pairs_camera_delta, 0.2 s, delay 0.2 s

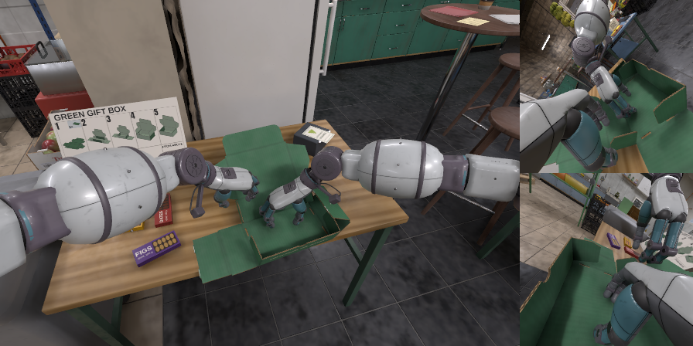R 75 154 864, 1 73 68, -100 4 -3, 57, tips 22 17 153, 29 95 154, 6 95 154. L -68 77 797, -4 50 87, -91 34 -24, 49, tips 21 -23 153, 29 -92 155, 6 -93 154. Base. Camera 1505, -1 -73 -68

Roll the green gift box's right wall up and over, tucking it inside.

R: position x=+3 y=+18 z=+15 rotation rx=-0.1 ry=-0.8 rz=+0.5 grip=-18 thumb thumb_x=+0 thumb_y=+10 thumb_z=-1 index index_x=+0 index_y=-4 index_z=+0 middle middle_x=+0 middle_y=-2 middle_z=+0 | L: position x=-2 y=-3 z=+6 rotation rx=-0.1 ry=+0.0 rz=+0.0 grip=+1 thumb thumb_x=+0 thumb_y=+0 thumb_z=+0 index index_x=+0 index_y=+0 index_z=+0 middle middle_x=+0 middle_y=+0 middle_z=+0 | base forward=+0 left=+0 turn_left=+0.0
